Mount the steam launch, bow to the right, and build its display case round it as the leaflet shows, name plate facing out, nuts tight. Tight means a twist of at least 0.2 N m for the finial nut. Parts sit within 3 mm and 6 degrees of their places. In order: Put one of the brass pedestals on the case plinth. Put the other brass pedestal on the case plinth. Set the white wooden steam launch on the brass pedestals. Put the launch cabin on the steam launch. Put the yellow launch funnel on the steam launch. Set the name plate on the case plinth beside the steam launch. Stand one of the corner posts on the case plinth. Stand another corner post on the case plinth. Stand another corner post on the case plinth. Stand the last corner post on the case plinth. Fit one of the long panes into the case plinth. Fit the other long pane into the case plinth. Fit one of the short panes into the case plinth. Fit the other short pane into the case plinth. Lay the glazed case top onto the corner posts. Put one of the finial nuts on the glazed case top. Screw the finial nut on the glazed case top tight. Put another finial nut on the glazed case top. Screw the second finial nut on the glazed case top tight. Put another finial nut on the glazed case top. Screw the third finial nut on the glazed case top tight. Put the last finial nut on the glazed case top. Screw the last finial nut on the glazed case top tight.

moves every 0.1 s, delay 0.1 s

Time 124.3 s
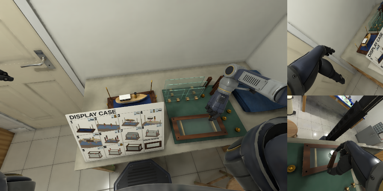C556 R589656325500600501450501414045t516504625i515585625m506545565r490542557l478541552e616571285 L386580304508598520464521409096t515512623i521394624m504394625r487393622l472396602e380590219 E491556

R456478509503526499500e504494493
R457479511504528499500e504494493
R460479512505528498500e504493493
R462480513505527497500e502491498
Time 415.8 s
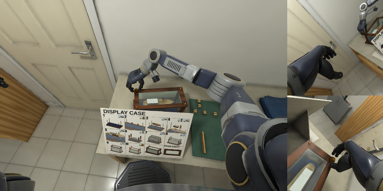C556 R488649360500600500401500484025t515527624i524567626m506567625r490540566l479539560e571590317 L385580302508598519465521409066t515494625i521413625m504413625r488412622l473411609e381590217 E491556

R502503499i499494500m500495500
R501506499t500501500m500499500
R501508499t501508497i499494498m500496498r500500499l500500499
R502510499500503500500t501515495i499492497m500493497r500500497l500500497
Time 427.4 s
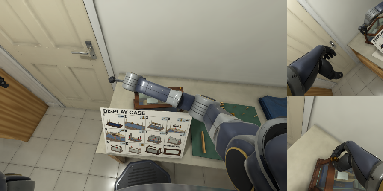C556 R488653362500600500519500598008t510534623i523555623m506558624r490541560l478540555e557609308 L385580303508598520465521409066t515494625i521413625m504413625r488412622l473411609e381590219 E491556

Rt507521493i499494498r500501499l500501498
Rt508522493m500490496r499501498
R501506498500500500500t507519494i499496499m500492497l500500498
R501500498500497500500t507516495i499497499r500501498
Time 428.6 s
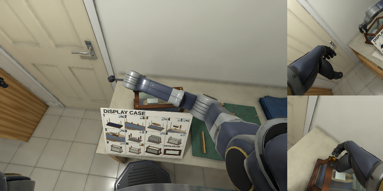C556 R487649361500600500513500599025t515527624i524567625m506567625r490541562l479539557e558608308 L385580302508598520465521409066t515494625i521413625m504413625r488412622l473411609e381590218 E491556

Rm500499500r500500502l500500502
R503500499
hold
hold
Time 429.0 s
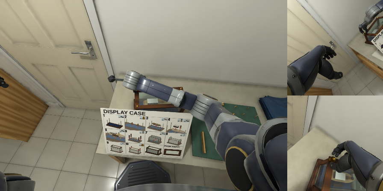C556 R488649361500600500513500599025t515526624i524567625m506567625r490540566l478539560e559608308 L385580302508598519465521409066t515494625i521413625m504413625r488412622l473411609e381590217 E491556

hold
R500499499500479500500e518498499
R500498498500457500500
R503497498500450500500e539491495
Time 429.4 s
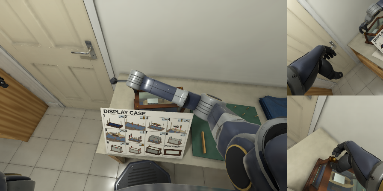C556 R488649361500600500500500600025t515526624i524567625m506567625r490540566l478539560e562608307 L385580302508598519465521409066t515494625i521413625m504413625r488412622l473411609e381590218 E491556

R503498498500450500500
R502499498500453501500
R502500499500457501500
R502500500500468501500t500504500i500495500m500495500e509483509
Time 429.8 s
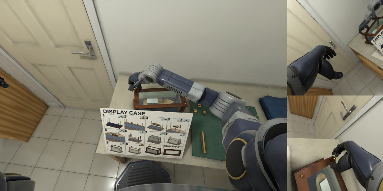C556 R488649360501600500426501568025t515526624i524567625m506567625r490540566l478539560e576603307 L385580302508598520465521409066t515494625i521413625m504413625r488412622l473411609e381590218 E491556

R501500500500485501500
R501502500i500494500m500495500
R501506499t500503501i500496500m500496500
R501509499500502500500m500499500
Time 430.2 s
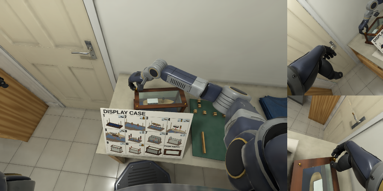C556 R488650361500600500414500551016t515530624i524561626m506562625r490540566l478539560e578599309 L385580302508598519465521409066t515494625i521413625m504413625r488412622l473411609e381590217 E491556

R502511498500504500500t500504500m500501500
R502515498499507500500t501507498i499496499m500497500r500500499l501500499
R502516499499510500500m500493498r500500498l501500498
R502517499500516499500t501509497i499496498m500493498r500500497l501500497
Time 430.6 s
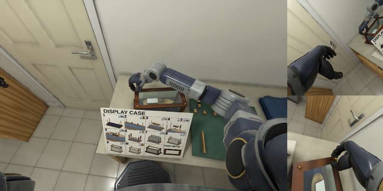C556 R488652362499600500418499558013t515532624i524559625m506562625r490540565l479539559e577601308 L385580302508598520465521409066t515494625i521413625m504413625r488412622l473411609e381590218 E491556

R502517499499525499500t500509498i499496499m500494499r500500497
R502516498499530499500t500510498i499496499m500493499l500500498
R502516499499532499500t501511498i499496499r500501498l500501498e484519490
R502515499500533500500t501511497i499496498m499493498e481516493
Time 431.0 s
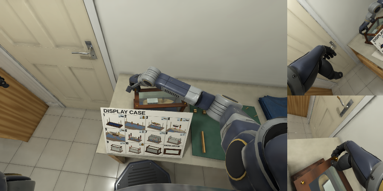C556 R487653362500600500445500583009t515534623i524557625m507560624r490540562l478539556e574606306 L385580303508598520465521409066t515494625i521413625m504413625r488412622l473411609e381591219 E491556

R503515499500534500500t502512496i499496498
R503514500500527500500t503513496m499492498r499500499l501500499
R504514500500514500500t503513497i499496499m500490498r499501498
Rt502513497m500489497
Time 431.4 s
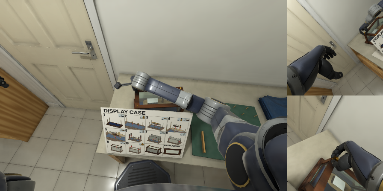C556 R487653362500600500481500598006t515537622i524554623m506563624r490541561l478540555e566610306 L385580303508598520465521409066t515494625i521413625m504413625r488412622l473411609e381590219 E491556

Rt501513496m500488497
Rt501513495i498497498m500487496l500501499
R505509501500500499500t499512496m500487497
R506500500500497499500t499511496i499496498r500500499
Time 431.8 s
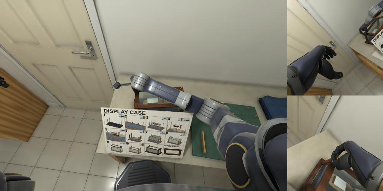C556 R487653362499600500482500598000t520542621i523553623m506561623r490542559l478541554e565611305 L385580303508598520465521409066t515494625i521413625m504413625r488412622l473411609e381590219 E491556

R508493498500496499500t497506498i499496499m499491498
R508487497500496500500t495493502i499500499m500498499r500499503l501499502
R507487497501497500500t494481506i500508501m500505500r500498506l501499504
Rt493479506i501511501m500507500l500500503
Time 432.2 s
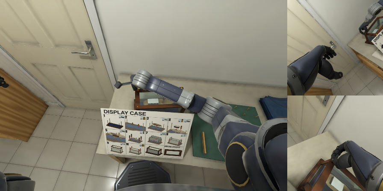C556 R488650361500600500475500597000t521546619i523557624m506560625r490541561l478540555e567610304 L385580302508598519465521409066t515494625i521413625m504413625r488412622l473411609e382590217 E491556

Rt494480504r500499504l500500503
Rt498491501r500500502
Rt499498500
Rt500501500
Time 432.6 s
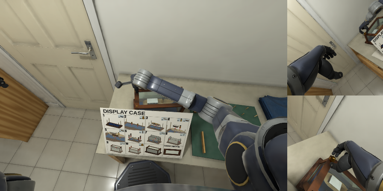C556 R488649361500600500475500597027t515525624i524567625m506567625r490540566l478540559e567609305 L385580302508598520465521409066t515494625i521413625m504413625r488412622l473411609e381590218 E491556

Rl501499501
R500498499
hold
hold
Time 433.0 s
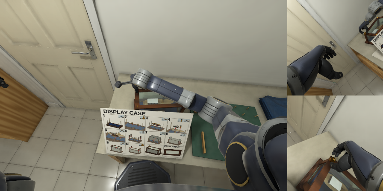C556 R487649361500600500475500597026t515526624i524567625m506567625r490540566l479539560e567609305 L385580302508598520465521409066t515494625i521413625m504413625r488412622l473411609e381590218 E491556

hold
R501498499
R501494499
R501488499
R501482499e500491508
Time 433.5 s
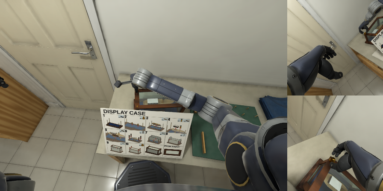C556 R487648361500600500475500597026t515526624i524567625m506567625r490540566l479539560e567609305 L385580302508598519465521409066t515494625i521413625m504413625r488412622l473411609e381590217 E491556

R501478499e500489510
R501476499
R501481499
R501487499
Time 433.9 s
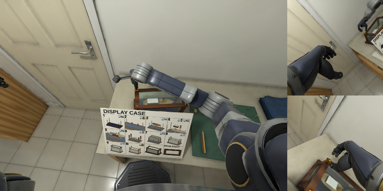C556 R487639361500600501475500597026t515526624i524567625m506567625r490540566l479539560e567605309 L385580302508598519465521409066t515494625i521413625m504413625r488412622l473411609e381590218 E491556

hold
hold
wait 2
R502499499
R503499499
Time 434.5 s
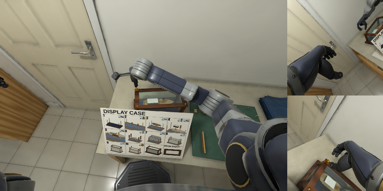C556 R487635361500600500475500597026t515526624i524567625m506567625r490540566l479539560e567604310 L385580302508598519465521409066t515494625i521413625m504413625r488412622l473411609e381590218 E491556

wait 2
R501500499
hold
B500500499
B500501490
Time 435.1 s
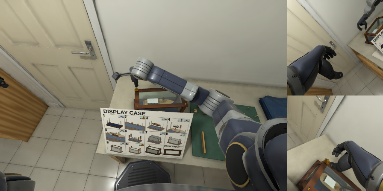C556 R488635361500600500475500597026t515526624i524567625m506567625r490540566l479539560e567604310 L385580302508598519465521409066t515494625i521413625m504413625r488412622l473411609e381590218 E491556

B501501473
B501501456
B501502446
B501502442
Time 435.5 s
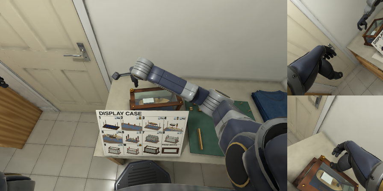C556 R488635361501600500475500597026t515526624i524567625m506567625r490540566l479539560e567604310 L385580302508598520465521409066t515494625i521413625m504413625r488412622l473411609e382590218 E491556

B501502445
B501502455
B501501471
B501500488
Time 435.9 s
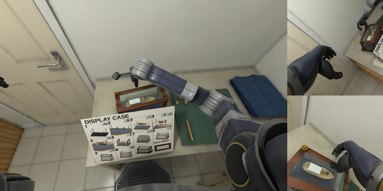C556 R487636361500600500475500597026t515526624i524567625m506567625r490540566l479539560e567604309 L385580302508598519465521409066t515494625i521413625m504413625r488412622l473411609e381590217 E491556

hold
hold
hold
hold
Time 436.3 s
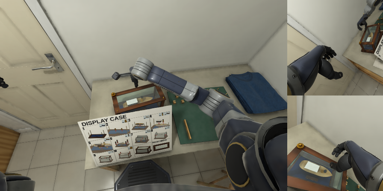C556 R487635361500600500475500597026t515526624i524567625m506567625r490540566l479539560e567604309 L385580302508598519465521409066t515494625i521413625m504413625r488412622l473411609e381590217 E491556

R503499499
R508496500
R515493502498500501500
R528490504495499502500
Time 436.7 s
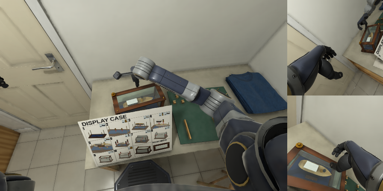C556 R490634361500600500475500597026t515526624i524567625m506567625r490540566l479539560e568604309 L385580302508598519465521409066t515494625i521413625m504413625r488412622l473411609e381590217 E491556

R540489506493499503500t500496500i500504500m500504500
R550493507489499505500t500493500i500507500m500507500e530498488
R555498508486499506500e530497486
R557504508485499506500e525498486
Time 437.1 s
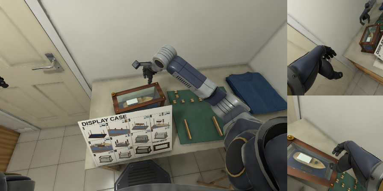C556 R505631363496599489473510596033t515523624i524571625m506571625r490540566l479539560e578604305 L385580302508598520465521409066t515494625i521413625m504413625r488412622l473411609e381590218 E491556

R557509506484498506500e521498487
R556513505486498506500e518499487
R555515504490499504500e515500487
R555516501494499502500e514501486
